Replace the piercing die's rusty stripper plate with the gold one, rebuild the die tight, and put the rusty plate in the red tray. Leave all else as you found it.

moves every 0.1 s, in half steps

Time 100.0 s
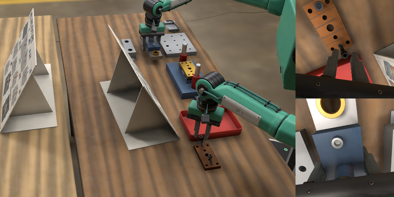C537 R519736653500600500403500475056e594672710 L561728497500600500407500537023e632675436

L504498500502500500476
L504496500
hold
hold
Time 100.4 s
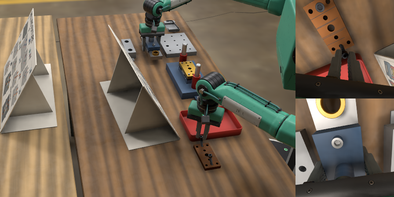C537 R519736653500600500403500475056e594672710 L561728497501600500407500537012e632675436

L506496501
L515494495
L517488494500500502500
L515478495
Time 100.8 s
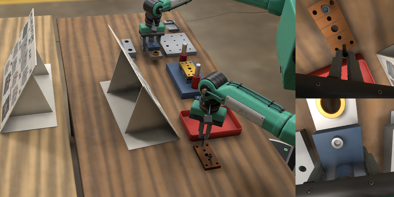C537 R519736653500600500403500475056e594672710 L563727496500600500407500537011e634674435

L510466497
L506454499
L504450500
L504452500
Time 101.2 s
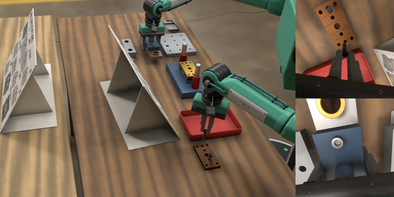C537 R519736653500600500403500475056e594672710 L564718496500600500407500537011e635674435

L504466500
L504482500
hold
hold
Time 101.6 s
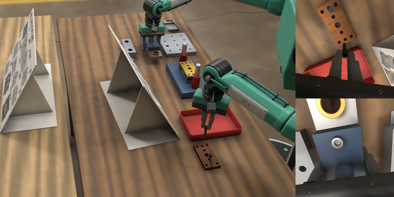C537 R519736653500600500403500475056e594672710 L564715495500600500407500537011e634673435

L502494520500488500500e475498507
L499492544500474500500
L497488570500462500500
L495486584500452500500
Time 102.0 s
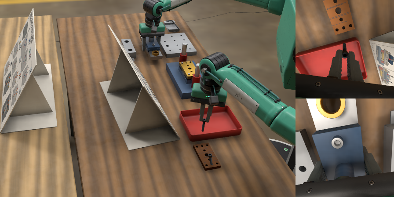C537 R519736653500600500403500475056e594672710 L563714506500600500401500517011e627674438

L494484596500446502500
L494484600500444502500
L493484602502442500500
L494482600502440500500
